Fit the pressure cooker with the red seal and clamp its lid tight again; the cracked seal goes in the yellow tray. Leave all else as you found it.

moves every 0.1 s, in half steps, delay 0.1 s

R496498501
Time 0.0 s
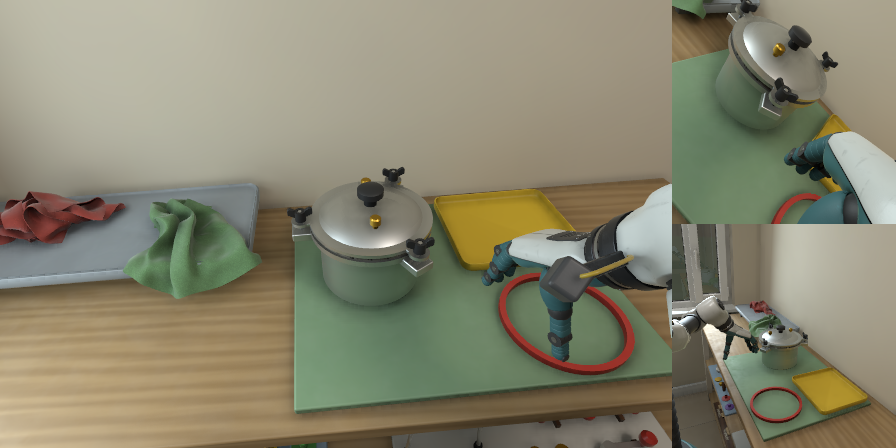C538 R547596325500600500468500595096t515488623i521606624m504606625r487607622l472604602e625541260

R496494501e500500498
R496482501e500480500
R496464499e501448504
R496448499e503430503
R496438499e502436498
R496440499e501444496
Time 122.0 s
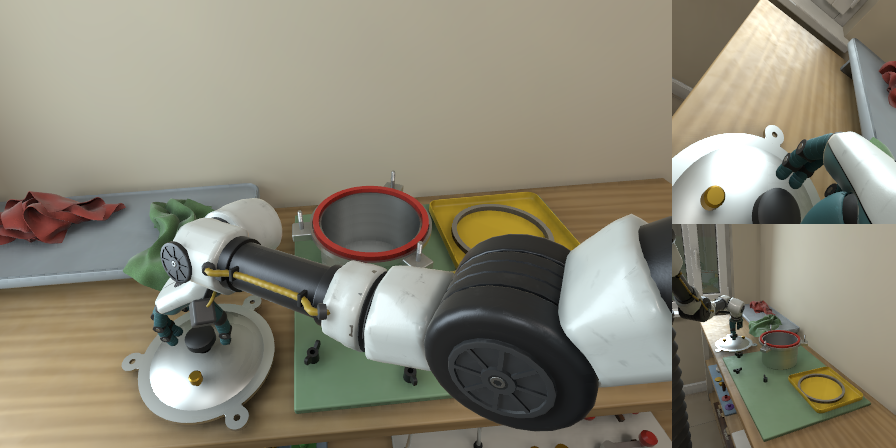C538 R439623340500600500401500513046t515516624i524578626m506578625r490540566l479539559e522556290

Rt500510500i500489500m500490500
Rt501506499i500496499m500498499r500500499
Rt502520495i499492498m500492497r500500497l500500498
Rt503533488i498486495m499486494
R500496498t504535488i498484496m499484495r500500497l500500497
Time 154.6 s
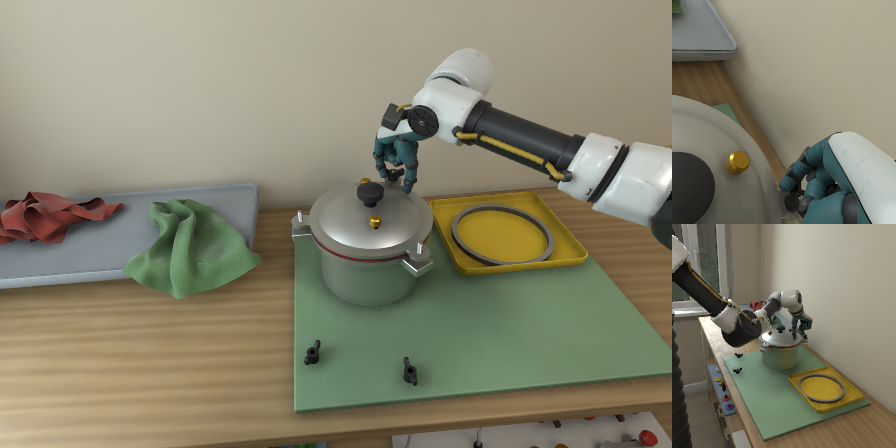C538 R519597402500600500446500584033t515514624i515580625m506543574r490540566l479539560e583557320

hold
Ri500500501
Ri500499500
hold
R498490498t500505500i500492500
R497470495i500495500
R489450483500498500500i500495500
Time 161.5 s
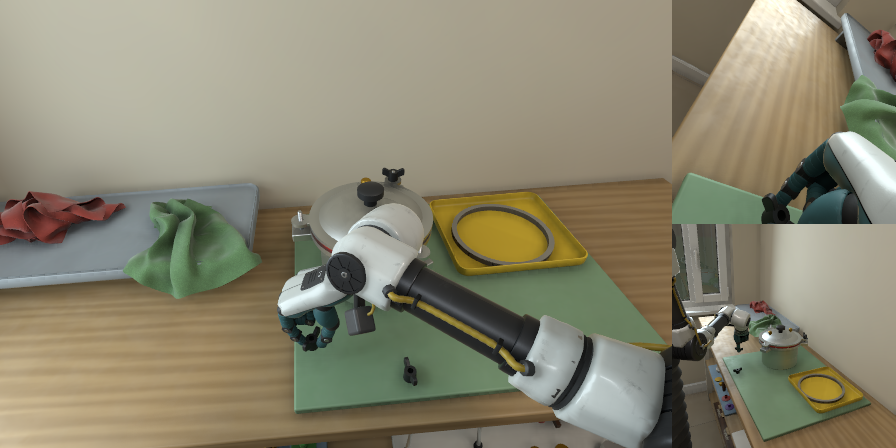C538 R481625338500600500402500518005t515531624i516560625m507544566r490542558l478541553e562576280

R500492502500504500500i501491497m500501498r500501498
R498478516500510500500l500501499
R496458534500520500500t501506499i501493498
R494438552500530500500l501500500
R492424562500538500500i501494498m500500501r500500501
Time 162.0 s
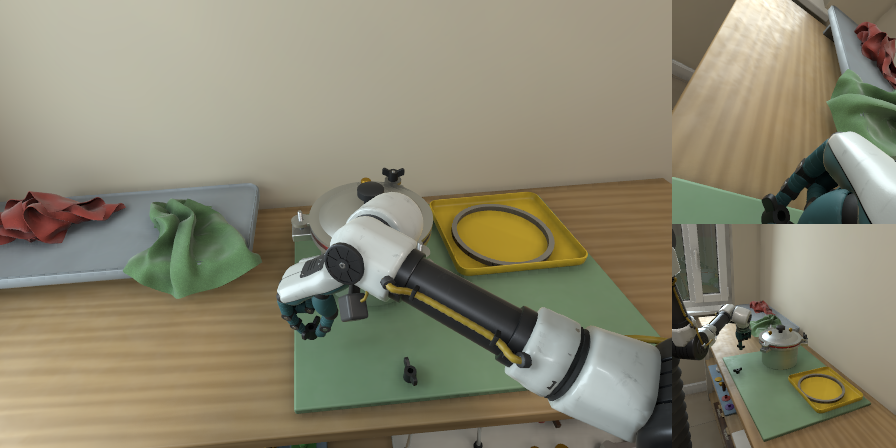C538 R480619343500600500404500529006t515531624i516559625m507545564r490543557l478542552e561575283

R491418568500540500500t501505499i501495499l501500501
R490416570500542498500t500504499i500496499m500499502l500500501
R492416572500542498500i500497499m500499502r500499502l500499502
R493420574500542498500t500503499i500497499m500499503r500499503l500499502
R493428576502542500500t500502499i500498499m500500503r500499503l501499503
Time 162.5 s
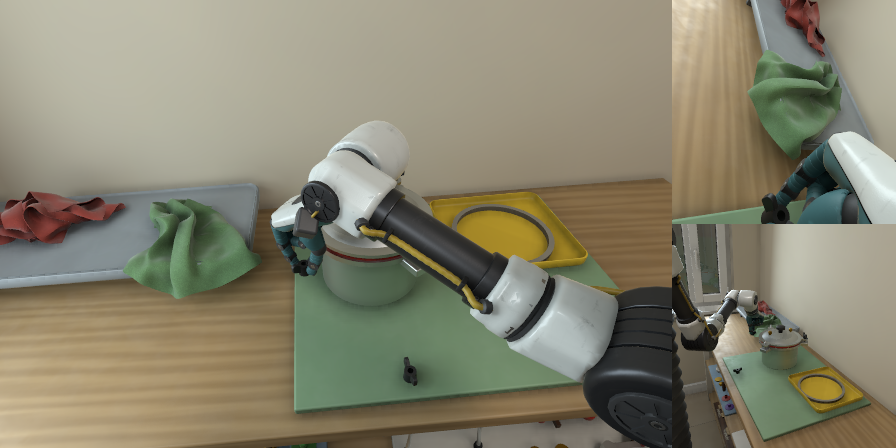C538 R479600362500600499421500561006t515531624i516560626m507544567r490542560l478540554e553571292

R492436580502542500500m500500503r500499503
R494452583502542500500t500504499i500496499m500500503
R495468579500538500500t500507498i501493498m500500501r499500500
R495482569500532500500t501511497i502489497m500500497r500501497l500501498
R496488552502522500500i502490497l500500498
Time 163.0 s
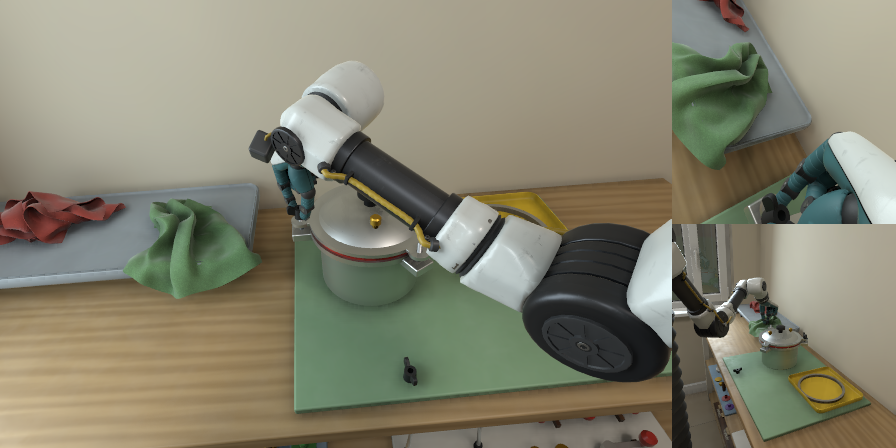C538 R477591380500600499443500582005t515532624i516559625m507544568r490542560l479541555e544563303

R498494526502512498500t501509498l500500498
Rt501508498i501492497m500500497r500501497l500501498
Rt501507498l500501498
R501496496i501494498m500501498
Ri501493498
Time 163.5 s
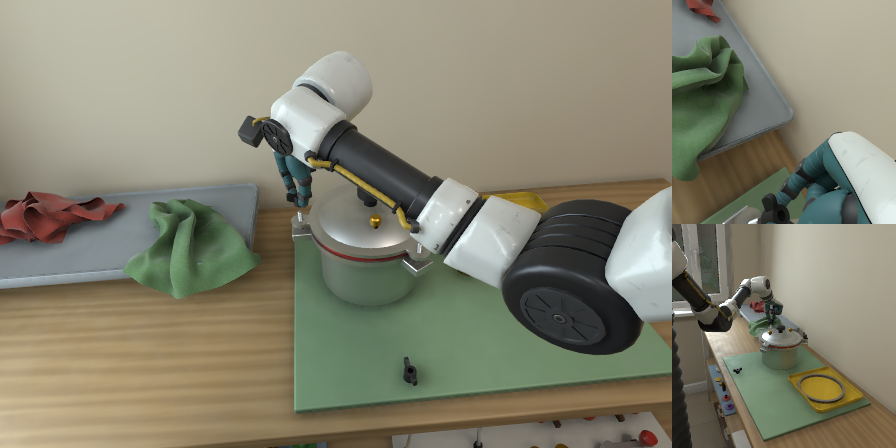C538 R477591383500600500446500584005t515531624i516559625m507544564r490543557l478541552e543561305

R499504496t501509498
R498512491i501492498
R496516489500502500500m500500499r499501499l500500499
R498512491500506500500t501507498
R497506495500514500500t501505499i501493498
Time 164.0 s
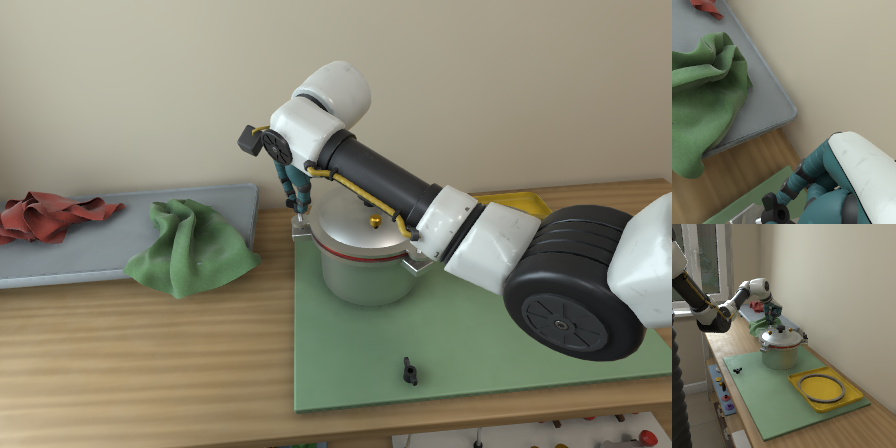C538 R476594382501600500448500585005t515532624i516559626m507545563r490543556l478541551e542562303

R498504498500526500500t500504499i500495498m500500501r500499501l500500501
R498504498500534500500t500503500i500496499m500499503r500499502l501499502
R501506496500536500500t500503499i500497499m499499504r500499503l501499503
R501506496502526500500t500504499m499499504r500499503l501499503
R501502496502514500500t500503499
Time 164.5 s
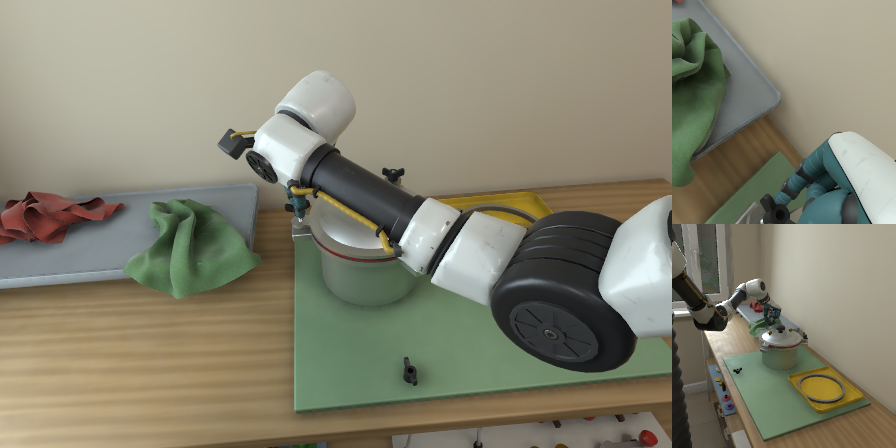C538 R476596382500600500468500595005t515531624i515560626m506544567r490542559l479540554e538561301

Rm500500502r500499502l500500502
R501496496t501503499i501495499
Rt501504499
R501498496i501494498
R502504498m500500499r500500499l500500499
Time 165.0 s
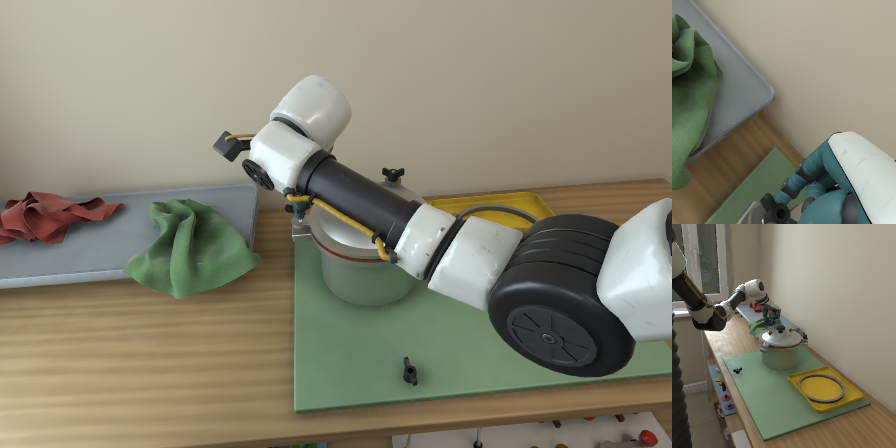C538 R476596382500600501469499595005t515532624i516560626m506543569r490541561l478540556e538561301

R504508501
R504508501t501505499i501494498
Rt501504499i501495499
Rt500501500i500499500
Rt500499500i500502500r500500501l500500501
Rt499496500i499504500m500500501
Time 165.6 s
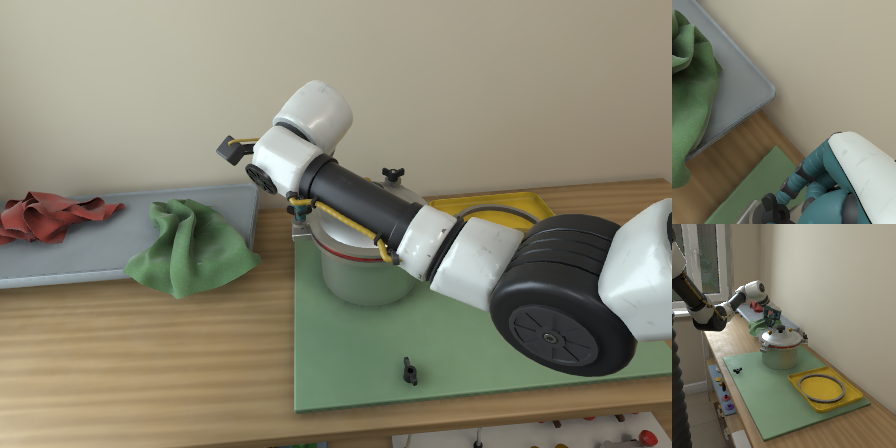C538 R476598382500600501469499595006t515531624i516560626m506544568r490541560l478540555e538561301

Rt500493500i500508500
Rt500482500i499520500m500500502r500500502l500500502
Rt500486500i499517500m500500502r500499503
Rm500500502
Rt500497500m500500504r500500502l501500501
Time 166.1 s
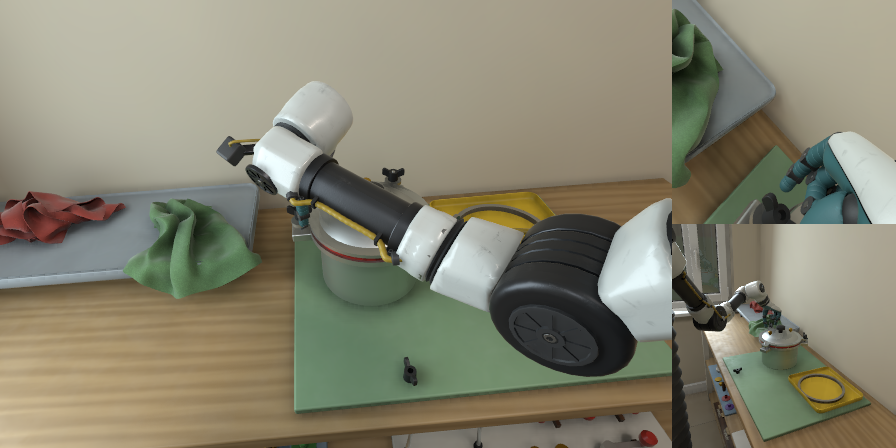C538 R476598382500600501469500595032t515515624i515580626m506543570r490540564l478540557e538561301

Rm500500504r500500502l501499502
Rl500500501
Rl500500501
R501494494l500500501
R507488485
R515486479
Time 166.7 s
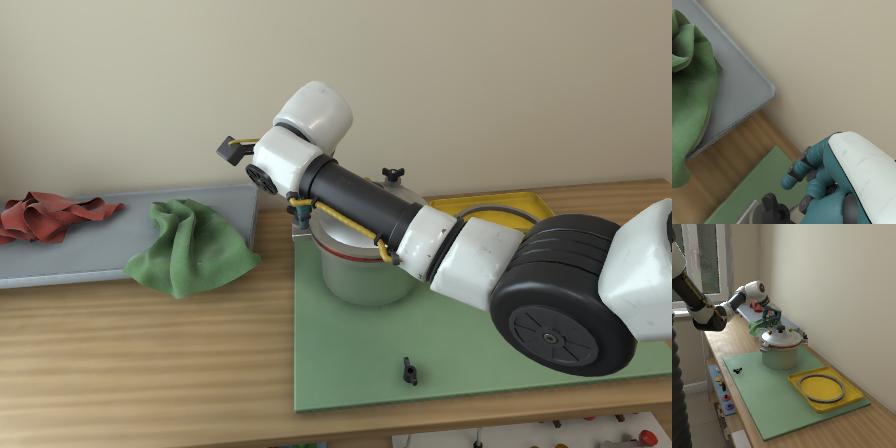C538 R477597382500600501469499595034t515513624i515581626m506543574r490540566l478540559e539562300

R528488476
R534492475
R533498471498500500500
R524498466
R511498461
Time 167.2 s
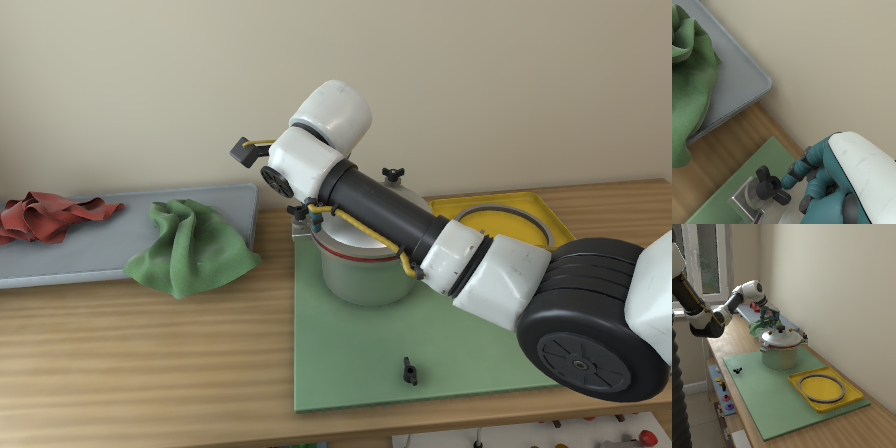C538 R483596377500600500469500595034t515513624i515581626m506543574r490540566l478539560e545567297

R497496458
R482498461i501497500
R472498471
R462496485i501496500
R461494501
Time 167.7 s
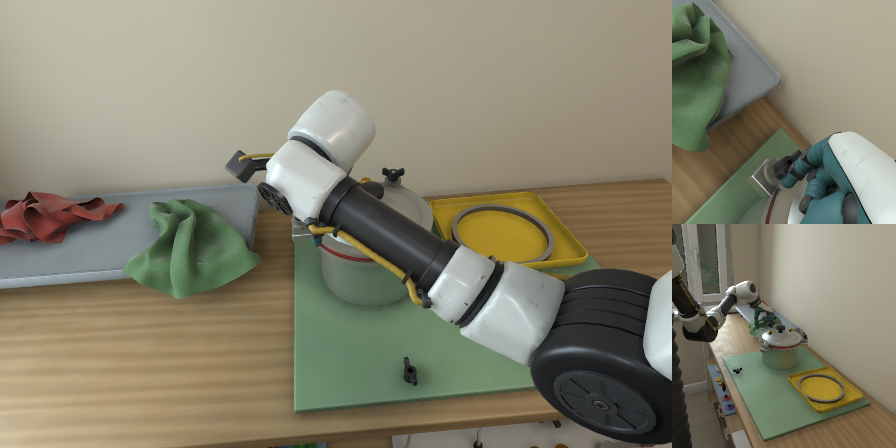C538 R480596369500600500470500595034t515513624i515581625m506543574r490540566l478539560e542567291

R465494517
R475496527
R488498534
R504498536i500502500
R519498533i500503500
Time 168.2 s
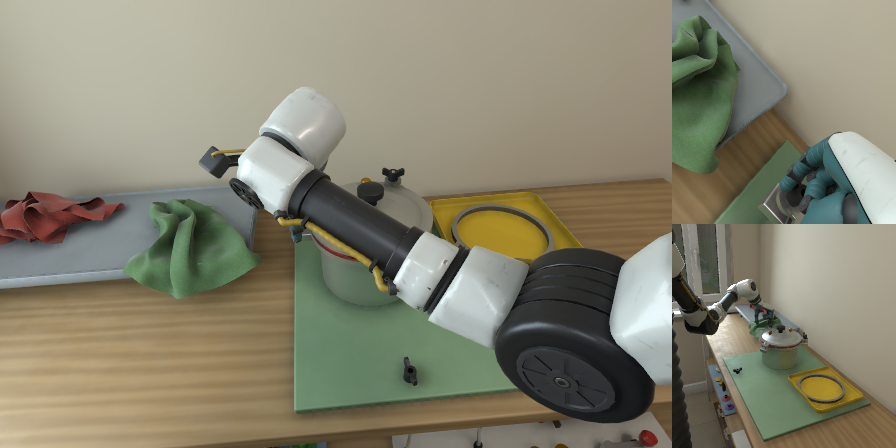C538 R474596374500600500469500595032t515513624i515577625m506543574r490540566l478539560e537563296

R532498524
R537496510i500503500
R540494497
R535496483i499503500
R527498471
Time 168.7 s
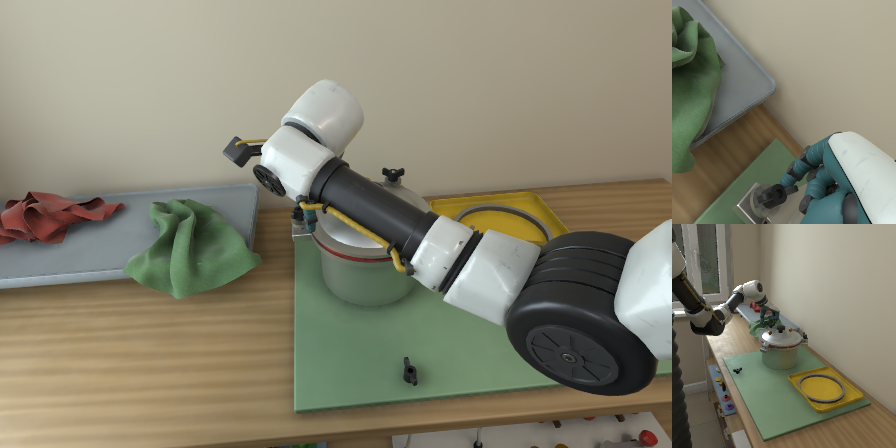C538 R482596378500600500469500595034t515513624i516582626m506543574r490540566l478539560e544565298

R513498460i499499500
R500496455
R485496460i500496499
R473496467
R461496481i501496500
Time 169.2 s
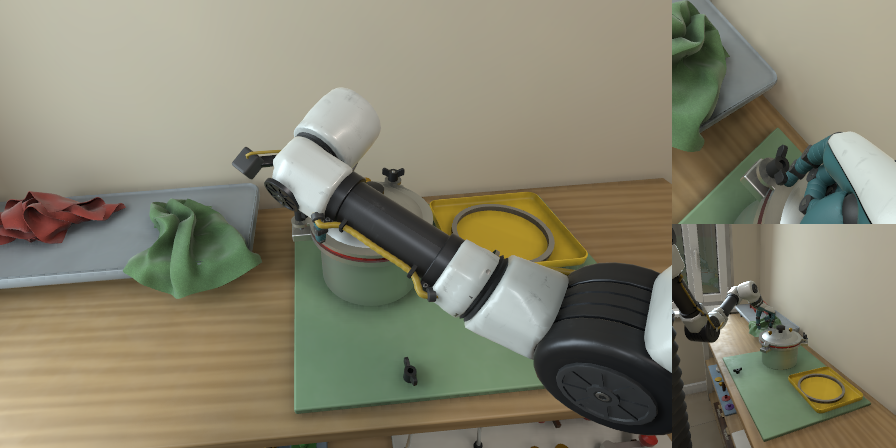C538 R482596370500600500470500595034t515513624i514582625m506543574r490540566l478539560e544568292

R458496495i501497500
R465498511
R472498522
R486498534i500501501
R499498539i500502501
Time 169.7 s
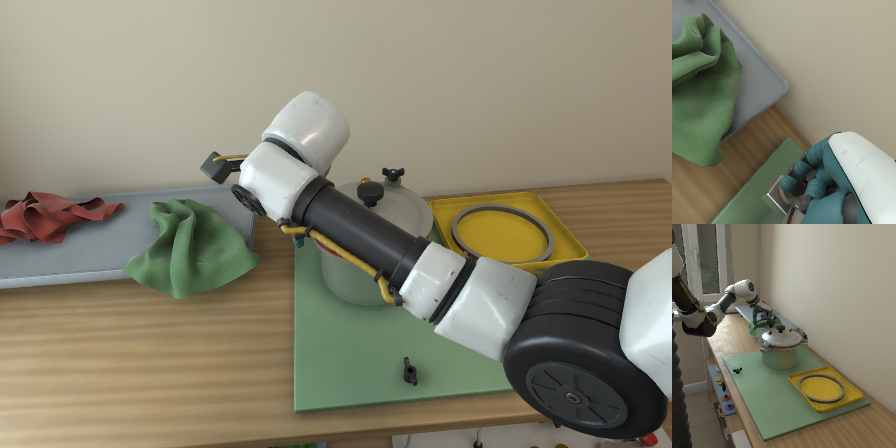C538 R474597372500600500469500595032t515513624i515577625m506543574r490540566l478539560e537564294

R514498536
R526498529i500503500
R534496514
R539496501i499503500
R538496484i499503500
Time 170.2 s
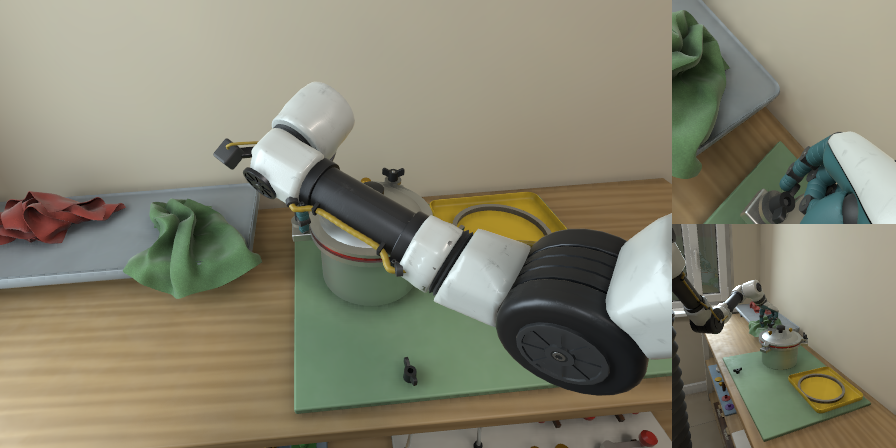C538 R478597378500600500469500595033t515513624i516580625m506543574r490540566l478539560e542564298

R534496475
R522498464
R507498461i499498500
R488496460i500497500
R479496467i500496500
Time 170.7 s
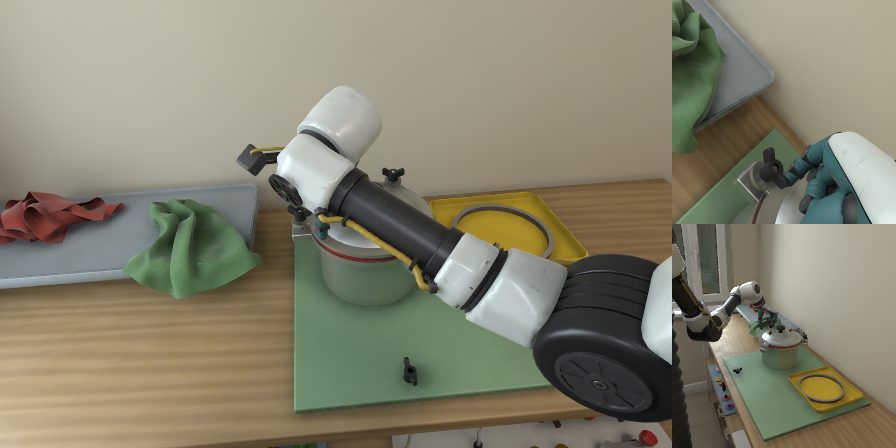C538 R484597373500600500469500595035t515513624i514584625m506543574r490540566l478539560e546568293

R482496480i501495500
R492496490
Ri501497500
Ri501498500
hold
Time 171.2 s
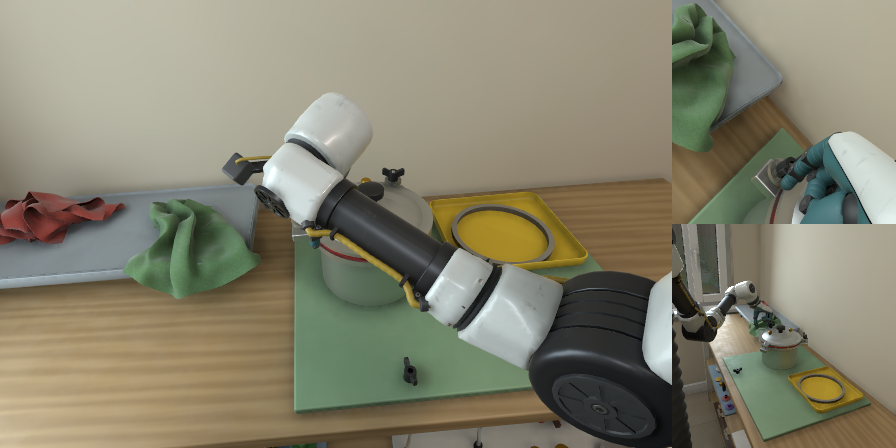C538 R481597369500600500470500595033t515513624i515579625m506543574r490540566l478539560e544568291

R489498495
R474498496i501500500
R463500502
R462500512i501501500
R472498524i500502500
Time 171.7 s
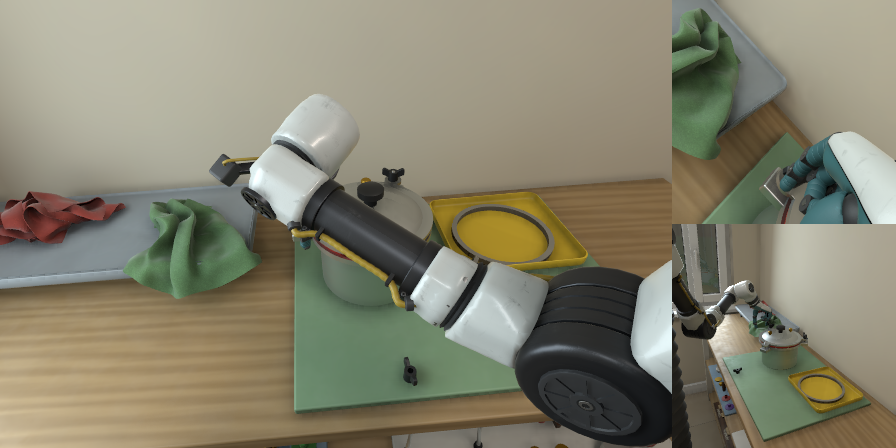C538 R475597371500600500469500595032t515513624i516578625m506543574r490540566l478539560e539566292

R486496534
R504494538i500503500
R516494537
R529496525i499503500
R534496512i499503500
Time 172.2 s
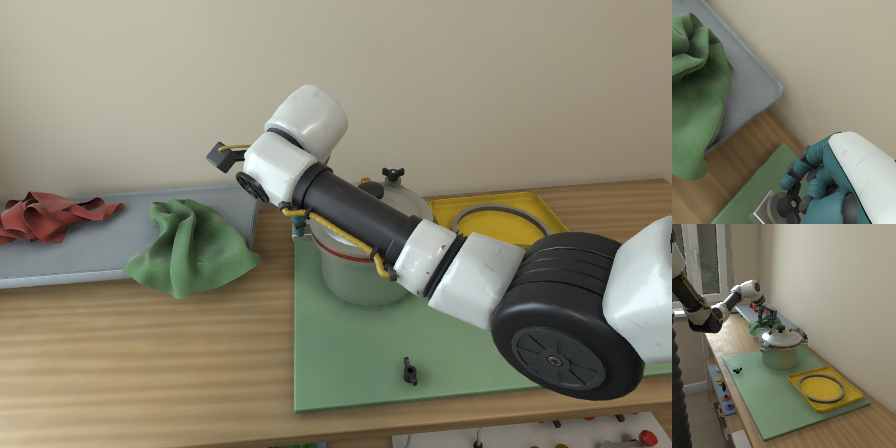C538 R477597379500600500469500595033t515513624i516580625m506543574r490540566l478539560e539563298

R538498496
R537498484i499502500
R529500472
R519500461i499499500
R501498457
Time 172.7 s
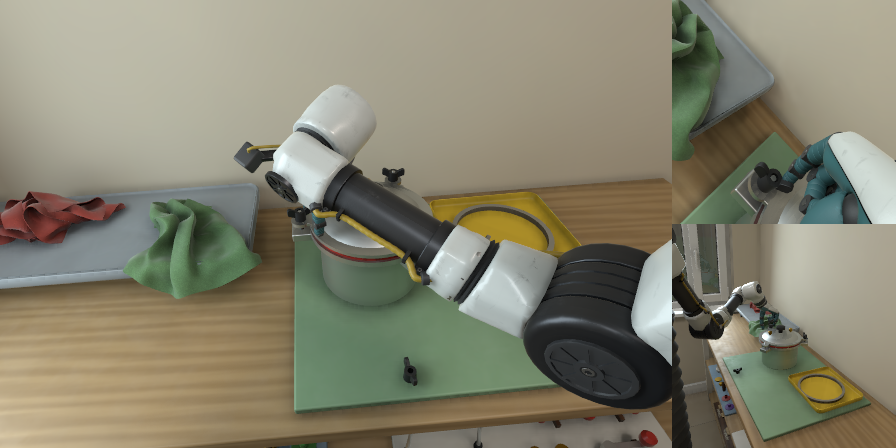C538 R483598375500600500469500595035t515513624i515584625m506543574r490540566l478539560e546567296

R489496459i500496500
R475496468
R468496478i501495500
R462496494i501496500
R463496510
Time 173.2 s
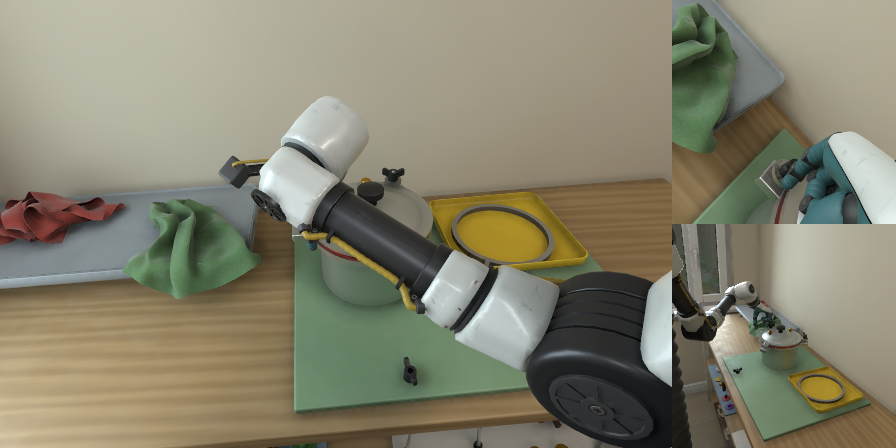C538 R478597369500600500470500595033t515513624i514579625m506543574r490540566l478539560e541567291

R470498522i501499500
R480496532i501501500
R498496536
R510494537i500503501
R526494529i500503501
